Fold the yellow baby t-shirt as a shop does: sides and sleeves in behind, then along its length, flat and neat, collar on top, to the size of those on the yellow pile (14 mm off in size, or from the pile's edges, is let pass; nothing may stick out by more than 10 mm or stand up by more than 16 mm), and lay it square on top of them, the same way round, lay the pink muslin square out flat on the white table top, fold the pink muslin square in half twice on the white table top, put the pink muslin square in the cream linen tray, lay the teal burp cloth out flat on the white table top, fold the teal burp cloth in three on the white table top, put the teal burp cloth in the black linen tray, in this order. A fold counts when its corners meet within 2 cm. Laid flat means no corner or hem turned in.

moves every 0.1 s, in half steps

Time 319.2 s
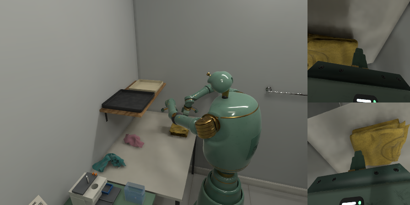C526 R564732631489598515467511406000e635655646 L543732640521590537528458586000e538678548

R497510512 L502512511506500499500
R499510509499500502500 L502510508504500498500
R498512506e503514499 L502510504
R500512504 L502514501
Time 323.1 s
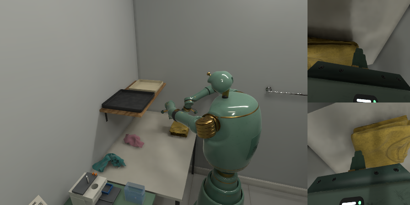C526 R564736634487598514467510406000e636659646 L543736641522589539527456585000e538673549

R490500486500496500500 L488500482500496500500e450496477 B504501490
R486500481500494500500 L484500477500494500500 B506502486
R485498476500492500500 L482498472500492500500 B507502483
R483498475500492500500 L482498469500492500500 B508502480
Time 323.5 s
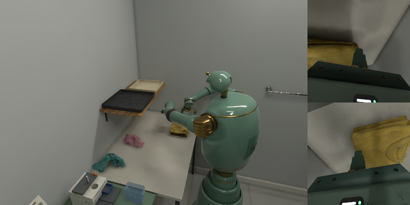C526 R563736633487598514468510406000e636659646 L543736641522589540527455585000e526672549

R481500474500492500500 L481500466500492500500 B509502479
R481500474500492500500 L480498468500492500500 B509502479
R483500475500492500500 L479498470500492500500 B508502480
R485498476500494500500 L483500470500494500500 B507502482
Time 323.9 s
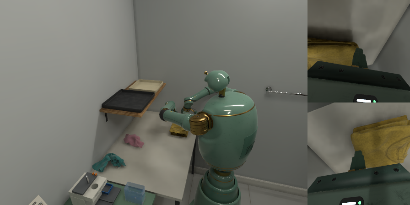C526 R563736633488598514468510406000e636659646 L543736641522589540527455585000e515671550

R487498480500494500500 L486500474498496499500 B506502485
R490498486 L489498481498496499500 B505502488
R494498491500496500500 L493498488 B504501492
hold
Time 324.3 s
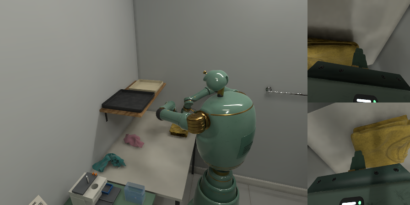C526 R563736634488598514468510406000e636659646 L543736641522589539527456585000e510670552

hold
hold
hold
hold
